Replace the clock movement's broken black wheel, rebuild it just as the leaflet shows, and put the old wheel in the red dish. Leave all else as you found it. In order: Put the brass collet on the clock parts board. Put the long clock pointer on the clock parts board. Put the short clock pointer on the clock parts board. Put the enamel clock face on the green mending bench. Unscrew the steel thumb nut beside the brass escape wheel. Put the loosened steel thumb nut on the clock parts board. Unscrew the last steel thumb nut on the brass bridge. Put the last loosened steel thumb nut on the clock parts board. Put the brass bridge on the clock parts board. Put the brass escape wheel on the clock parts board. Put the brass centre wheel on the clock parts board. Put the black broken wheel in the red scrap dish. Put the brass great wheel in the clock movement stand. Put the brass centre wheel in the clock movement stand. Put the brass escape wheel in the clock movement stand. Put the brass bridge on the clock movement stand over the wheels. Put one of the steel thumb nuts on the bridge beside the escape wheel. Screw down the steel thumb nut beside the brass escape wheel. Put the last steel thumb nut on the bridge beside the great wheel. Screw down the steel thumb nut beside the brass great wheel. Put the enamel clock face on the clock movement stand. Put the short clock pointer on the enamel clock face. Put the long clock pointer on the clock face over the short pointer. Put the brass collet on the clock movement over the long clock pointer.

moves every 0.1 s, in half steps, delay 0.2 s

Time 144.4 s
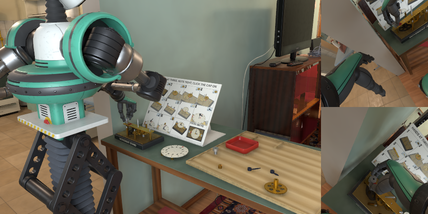C517 R451616599500600503556498583021t515529624i523566625m506564626r490540566l478539559e490557507 L388611595500600500432500427096t515512623i521394624m504394625r487393622l472396602e322557510

R499500497498470499500t500501499i500499499m500497499
R502502497498434499500t501507498i499497498m500493498r500500498l501500499
R502502497498408499500t501511497i499494498m500491498r500500497l501500497e571478476
R501500498497398501500t500512496i499493498m500492497r500500497
R501502498497396501500t500513496i499492498m500492497r500500497l501500497
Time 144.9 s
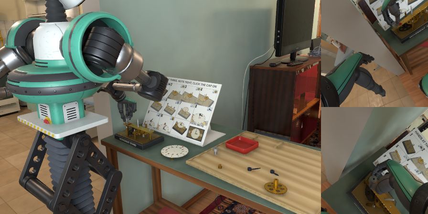C517 R451616599501600502535498594017t516531624i524564625m506564625r490540565l479539558e491557506 L388612595500600500432500427096t515512623i521394624m504394625r487393622l472396602e322557510

R501500498497408501500t500514496r500500497
R501500498499420502500t500513496r500500497l500501498
R501500498499426502500r500500497l500500498e503470515
R503500499499430502500
R502500501500430500500r500501497l500501498
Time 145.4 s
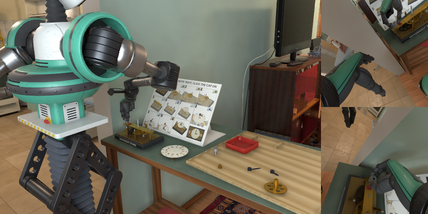C517 R451616599501600502452499588016t516532624i524563625m506563625r490540560l479540554e503548505 L388612595500600500432500427096t515512623i521394624m504394625r487393622l472396602e322557510

R501500498500430500500
R501500498497438501500
R500500500497452501500t499510497i499494498m500494498e455492530
R501498498499474502500t500503499i500498499m500498499
R501498498500496500500t500499500i500501500m500501500r500500501
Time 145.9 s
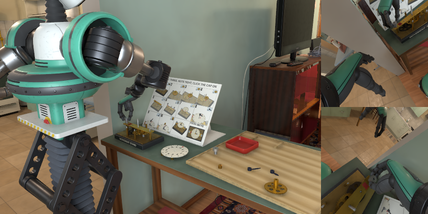C517 R451616599501600502410500545016t516532624i524563625m506563625r490541557l479541552e494548510 L387612595500600500432500427096t515512623i521394624m504394625r487393622l472396602e322557510

R499500497500514500500i500502500m500501500
R501500498500526500500t500499500i500502500m500502500
R501500498500546500500t500498500i500503500m500502500
R500500500501566498500t500494500i500506500m500506500r500500501l500499501e550480477
R500500500500572500500t500493500i499506500m500507499r500500503l500500503e540478482
